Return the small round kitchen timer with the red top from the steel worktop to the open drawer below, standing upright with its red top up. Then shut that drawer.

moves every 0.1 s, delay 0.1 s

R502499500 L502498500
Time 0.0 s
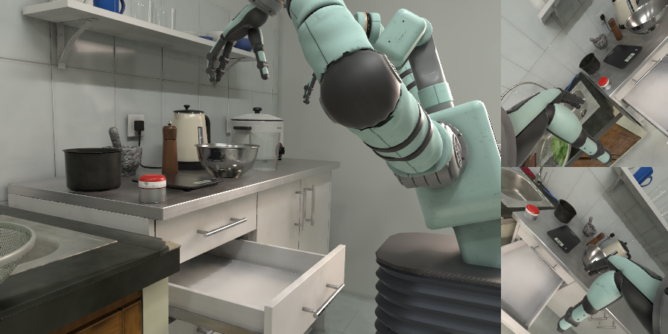C507 R548489526500600500413500550081t513490603i518589604m503589605e611452577 L495484432500600500587500450081t513510603i518411604m503410605e532493372

L501498500
L497500498501499500500
L491503494503499499500
L484506491505499498500e496513498
L477510490507498498500e493518499
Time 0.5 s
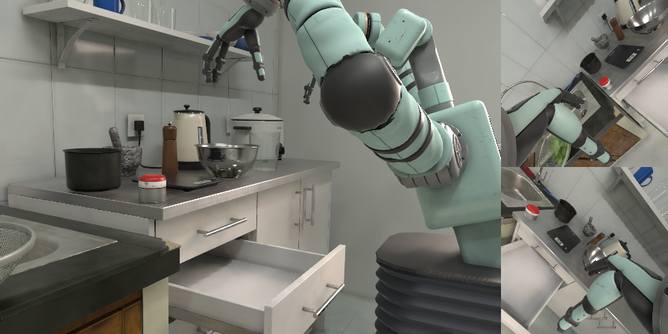C507 R548490526500600500413500550081t513490603i518589604m503589605e611452577 L492485431501600502587500451081t513510603i518411604m503410605e532495372

L470516490508498497500e491522500
R501498501 L465522493509499496500e486527504
L461528500509501496500e480531510
Re498502501 L458534510508502496500e477531515
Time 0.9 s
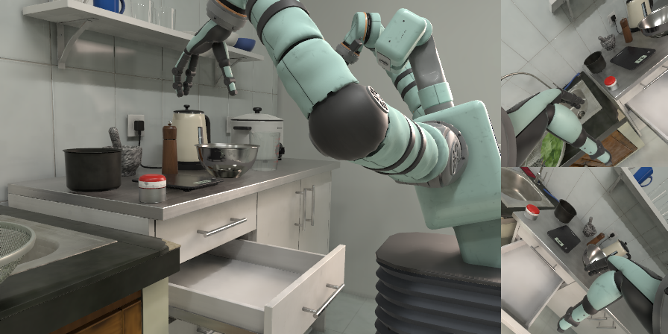C507 R548489526500600500413500550081t513490603i518589604m503589605e611452577 L479492427506599514588501453081t513510603i518411604m503410605e528504372

L457537522506504497500e473529523
L459538536504507499500e471527530
L463537548501510500500e470520536
L470532557499511502500e470515542
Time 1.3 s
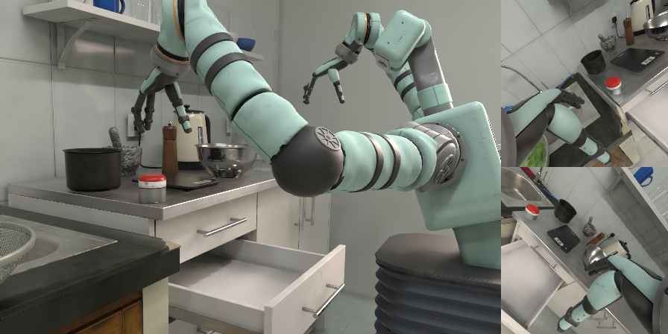C507 R548490527500600500413500550081t513490603i518589604m503589605e610452577 L459509436514596523585501447081t513510603i518411604m503410605e517516381

L476527564497512505500e472510545
L482520566494512507500e476502546
L489514562493512508500e480497544
L494508555493511509500e485494539
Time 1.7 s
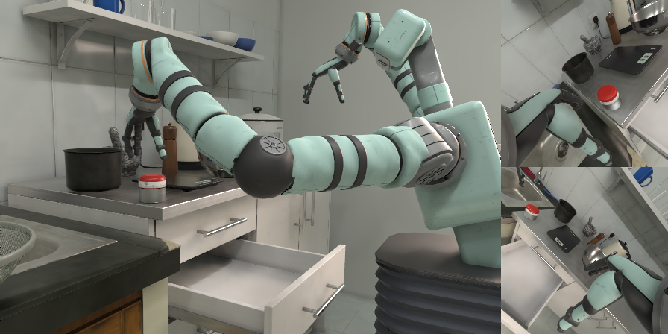C507 R548489527500600500413500550081t513490603i518589604m503589605e611452577 L447522462514598514573499432081t513510603i518411604m503410605e505519400

L497503546494509509500e489492533
L499499535495507508500e493492526
L500498523496505507500e496495519
L501498512498503504500e498498511
